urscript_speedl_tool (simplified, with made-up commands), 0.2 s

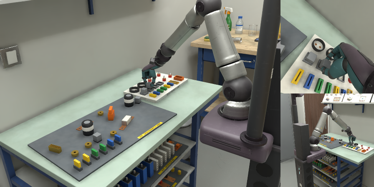R 24 595 1428, 0 100 0, -80 0 60, 12, tips 15 28 124, 15 63 125, 6 45 63, -10 43 55, -22 42 51. Base. Camera 654, -2 41 91, 100 4 0

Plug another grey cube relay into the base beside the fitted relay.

speedl(in_tool([-0.007, 0.009, 0.019, 0.00, 0.00, 0.00]), a=5)
rq_move(255)
set_thumb([0.000, 0.000, 0.000])
set_index([0.000, 0.000, 0.000])
set_middle([0.000, 0.000, 0.000])
set_ring([0.000, 0.000, 0.000])
set_little([0.000, 0.000, 0.000])
set_base([0.000, 0.000, 0.00])
